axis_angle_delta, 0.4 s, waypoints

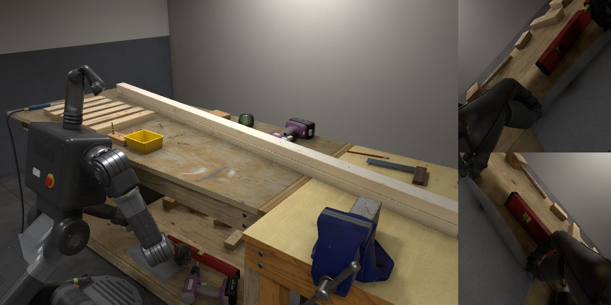R 432 -130 311, 14 0 -99, 92 36 13, 0, tips 16 37 125, 22 52 126, 9 51 127, -13 47 121, -28 49 109. L 441 128 311, 8 -4 -100, -93 35 -9, 0, tips 15 -41 124, 20 -54 126, 2 -49 126, -13 -47 122, -28 -49 110. Camera -490 -1189 1483, 71 58 -40, 63 -78 -1

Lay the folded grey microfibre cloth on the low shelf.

right position: 0.1 -0.1 -0.3; rotation: 0.12 0.93 -0.35 0.6; thumb: 0.3 3.6 -1.8; index: -0.3 -1.9 -0.9; middle: -0.4 -1.3 -0.7; little: 0.0 0.0 0.0
left position: 0.2 0.1 -0.3; rotation: 0.37 0.93 0.05 2.2; thumb: 0.4 -3.1 -1.7; index: -0.1 2.1 -1.0; middle: 0.3 1.0 -0.6; little: 0.0 -0.1 0.0
